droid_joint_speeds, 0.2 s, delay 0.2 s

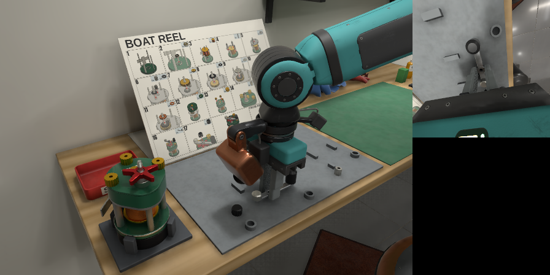R joints -17 0 112 0 68 -32, 609 173 21, 0 0 -100, -76 66 0, 17. Camera 579 667 409, 26 -83 -49, -96 -29 -2

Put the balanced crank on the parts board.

[-0.01, 0.00, 0.00, 0.00, 0.00, 0.01, 0.90]
